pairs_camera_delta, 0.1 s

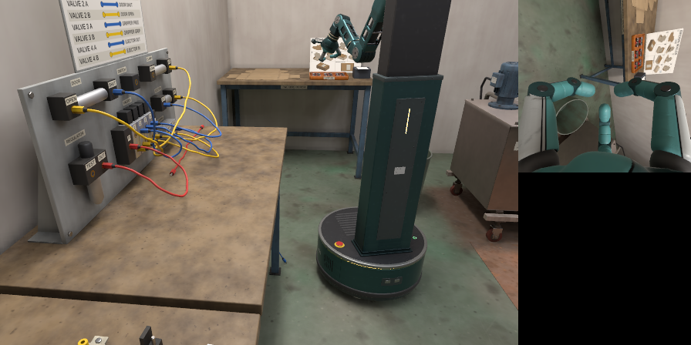R 389 -667 2049, 3 26 96, 66 -73 18, 32, tips 0 -25 136, 21 12 137, -21 12 137. Base. Camera 1290, -2 -91 -42

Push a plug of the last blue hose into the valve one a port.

position x=-42 y=+30 z=-13 rotation rx=-2.4 ry=-7.3 rz=-4.4 grip=+1 thumb thumb_x=+0 thumb_y=+1 thumb_z=+0 index index_x=+0 index_y=+1 index_z=+0 middle middle_x=+0 middle_y=+1 middle_z=+0
